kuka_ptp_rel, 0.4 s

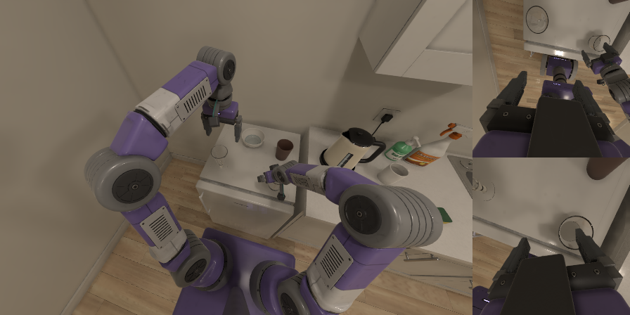R joints -33 26 -15 125 -29 13 14, 438 -30 980, 36 21 -91, 50 -86 0, 94. L joints -24 10 -6 79 -18 98 17, 393 173 1263, 0 0 -100, 0 -100 0, 94. Torso joints 230. Camera 40 21 1659, 56 17 -81, 29 -96 0

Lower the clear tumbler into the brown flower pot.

R: PTP_REL {A1 10.24, A2 0.05, A3 4.22, A4 -1.65, A5 1.00, A6 -0.26, A7 -7.63}
L: PTP_REL {A1 0.15, A2 -0.03, A3 -0.08, A4 -0.01, A5 0.04, A6 -0.04, A7 -0.21}
